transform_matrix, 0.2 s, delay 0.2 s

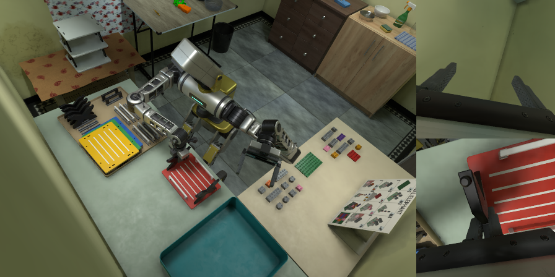R 339 91 63, 0 0 -100, 16 99 0, 12. L 393 490 482, 93 34 -17, -34 94 0, 110. Base. Camera 875 558 1268, -51 -30 -81, -64 76 12
right matrix: -0.988 0.157 0.004 0.339 0.157 0.988 0.001 0.091 -0.004 0.002 -1.000 0.063; gripper: 0.012
left matrix: -0.162 -0.343 0.925 0.393 -0.062 0.940 0.337 0.490 -0.985 -0.003 -0.173 0.482; gripper: 0.110
base: 0.000 0.000 0.000

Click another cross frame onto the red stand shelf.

right matrix: -0.987 0.158 0.003 0.339 0.158 0.987 0.002 0.091 -0.003 0.002 -1.000 0.059; gripper: 0.000
left matrix: -0.162 -0.342 0.926 0.392 -0.062 0.940 0.337 0.490 -0.985 -0.003 -0.173 0.482
